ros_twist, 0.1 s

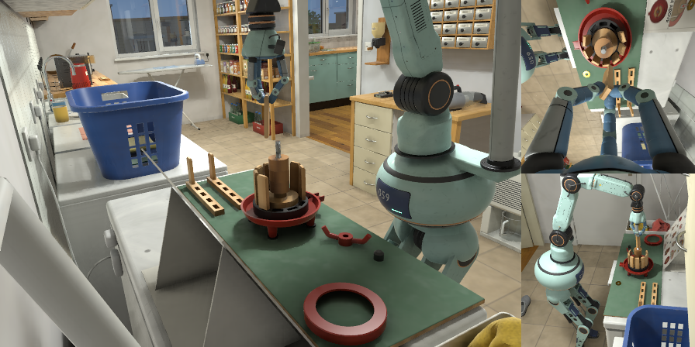R 458 19 318, 1 -1 -100, 87 -50 1, 4, tips 0 -13 146, 6 7 143, -5 7 143. Base. Camera 809 881 473, -33 -88 -34, -93 37 -6

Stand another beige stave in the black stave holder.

twist: {linear: {x: -0.128, y: 0.228, z: 0.042}, angular: {x: -0.01, y: 0.00, z: -0.59}}
gripper: {position: 0.015}
thumb: {thumb_x: 0.000, thumb_y: 0.000, thumb_z: 0.000}
index: {index_x: 0.000, index_y: 0.000, index_z: 0.000}
middle: {middle_x: 0.000, middle_y: 0.000, middle_z: 0.000}
cmd_vel: {linear: {x: 0.000, y: 0.000}, angular: {z: 0.00}}
